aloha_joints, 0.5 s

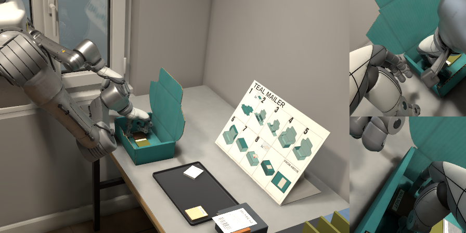R joints 34 -1 -69 74 -6 -77 80, 561 137 751, 1 0 -100, 100 -1 1, 29, tips 15 20 123, 17 81 125, 7 49 68, -11 46 60. L joints 14 62 -49 129 23 -53 59, 492 240 863, -5 -17 -98, -97 26 0, 53, tips 13 -16 134, 25 -85 136, 6 -86 135, -11 -86 131. Torso joints 791. Base. Camera -51 -1369 1775, 40 77 -50, 91 -42 8
[0.244, 1.087, -0.860, 2.251, 0.403, -0.919, 1.028, 0.51, 0.013, -0.016, 0.134, 0.025, -0.085, 0.136, 0.006, -0.086, 0.135, -0.011, -0.086, 0.131, 0.600, -0.023, -1.204, 1.292, -0.112, -1.347, 1.402, 0.28, 0.015, 0.020, 0.123, 0.017, 0.081, 0.125, 0.007, 0.049, 0.068, -0.011, 0.046, 0.060, 0.791, 0.000, 0.000, 0.000]

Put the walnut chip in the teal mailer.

[0.244, 1.087, -0.860, 2.251, 0.403, -0.919, 1.028, 0.51, 0.013, -0.017, 0.134, 0.025, -0.085, 0.136, 0.006, -0.085, 0.135, -0.011, -0.085, 0.131, 0.602, -0.022, -1.197, 1.312, -0.110, -1.365, 1.393, 0.29, 0.015, 0.019, 0.124, 0.017, 0.082, 0.126, 0.007, 0.048, 0.068, -0.011, 0.046, 0.060, 0.792, 0.000, 0.000, 0.000]
